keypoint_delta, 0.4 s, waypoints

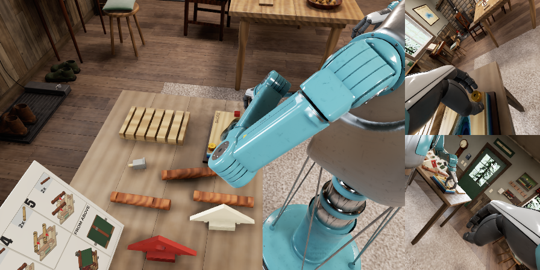R 628 545 1051, -34 94 -4, -93 -34 -11, 12, tips 16 33 125, 21 60 126, 4 60 125. L 185 674 759, 0 100 0, 35 0 -94, 34, tips 15 -22 124, 24 -72 125, 7 -71 125. Base. Camera 748, 0 72 69, 100 -1 0

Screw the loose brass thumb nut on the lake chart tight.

R500500500496498500504501501t500500500i500500500m500500500 L500502501482499514514499486t500494500i499508500m499507500
